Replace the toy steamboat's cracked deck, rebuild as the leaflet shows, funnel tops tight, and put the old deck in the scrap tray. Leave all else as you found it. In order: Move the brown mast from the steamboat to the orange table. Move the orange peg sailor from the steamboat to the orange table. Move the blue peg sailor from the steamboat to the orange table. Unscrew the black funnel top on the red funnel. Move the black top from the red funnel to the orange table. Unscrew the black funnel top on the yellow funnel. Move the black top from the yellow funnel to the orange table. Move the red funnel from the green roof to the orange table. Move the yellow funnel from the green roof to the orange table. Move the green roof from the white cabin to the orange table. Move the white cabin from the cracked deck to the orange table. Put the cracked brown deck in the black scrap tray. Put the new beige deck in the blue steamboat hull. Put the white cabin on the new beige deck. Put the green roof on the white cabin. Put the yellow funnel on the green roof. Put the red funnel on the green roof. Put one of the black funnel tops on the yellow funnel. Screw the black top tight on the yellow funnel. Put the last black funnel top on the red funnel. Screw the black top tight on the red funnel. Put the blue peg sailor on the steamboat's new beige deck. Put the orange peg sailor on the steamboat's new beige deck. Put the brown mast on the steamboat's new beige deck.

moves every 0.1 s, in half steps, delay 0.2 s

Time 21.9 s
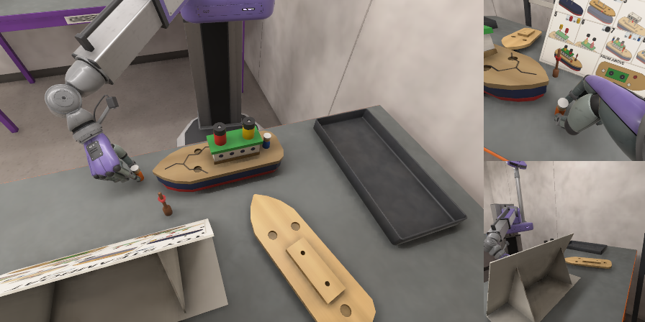C552 R431639344541591513529500404000t515532622i516562622m507533570r492528564l483531556e411588385

R502502502t500499500i500501500r500500499l500500499
Rr499500500l499500500
Rt500499500r499500500l500500501
Rt500499500i500501500r500500501l500500501
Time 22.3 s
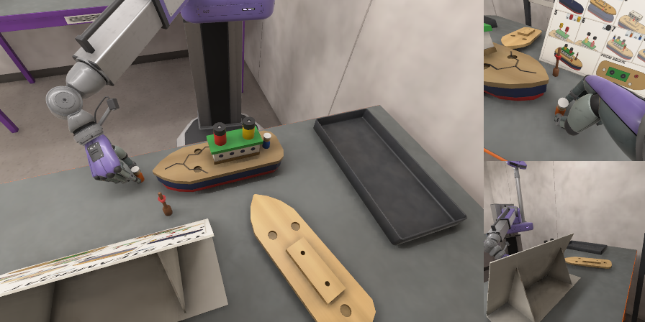C552 R431640344541591513529500404002t515531622i516564622m507533570r492528564l483531556e411589385

Rt500497500i499503501r501500500
Rt500493500i499507501m500500504r500500503l500500502
Rt500491500i499509501m500501506r500501506l501499506
Rt500492500i500508500m500502511l500500510
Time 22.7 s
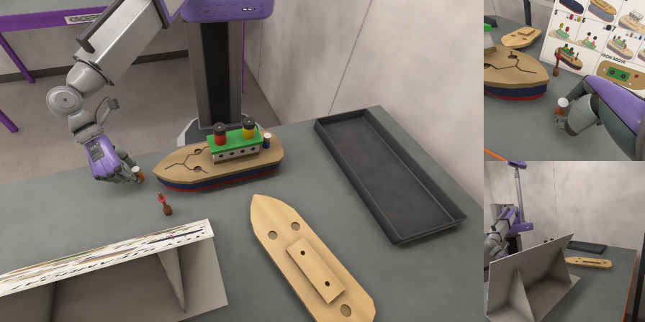C552 R431640344541591513529500404007t515528622i515567623m507533571r492528565l482531557e411589385

Ri500505500m500501506r500502509l500500506
Rm500501504l500502508
Rm500501503r499502504
Rr499501503l500501505
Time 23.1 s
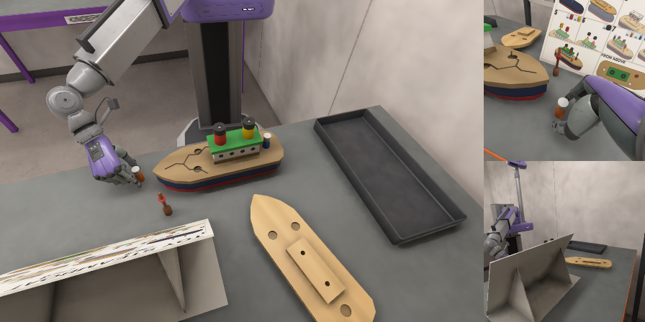C552 R431640344541591513529500404019t515520622i515575623m507534580r492530575l482531565e411589385

R500488502m499501503
R500470502m499501503r500500501
R500450502m500501503
R500436500m500501503l500501501
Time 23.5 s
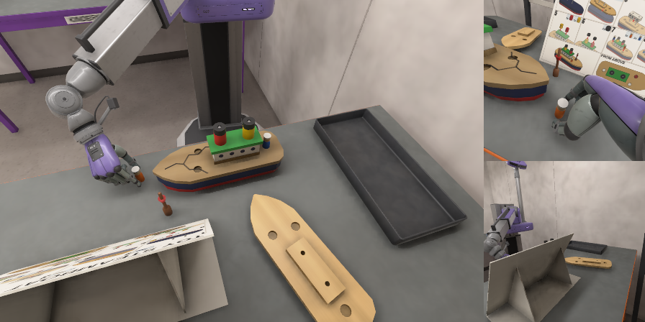C552 R431638344540591512529500404020t515520622i515575623m506535583r491531578l482532570e411587385

R512424504498498502500
R527412506497498508500m500501502
R552410515496500514500m500500501
R574414520495500519500m500500501
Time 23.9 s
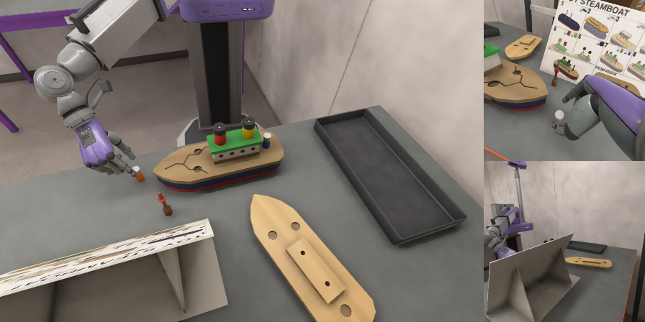C552 R433623345538592512530500405021t515520622i515575623m506536586r491531578l482532570e414574387

R589422525492500525500
R599432524489500529500
R605442525489500529500
R607448527489500529500
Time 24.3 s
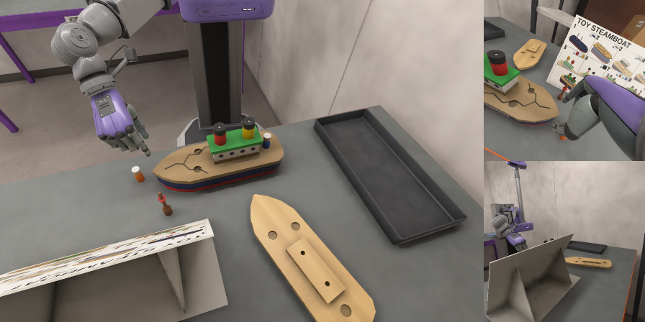C552 R450608348523597507530500405021t515520622i515575623m506536587r491531578l482532570e435558394

R611452528491500531500
R613456528491500531500
R613462528489498531500
R613466528489498531500
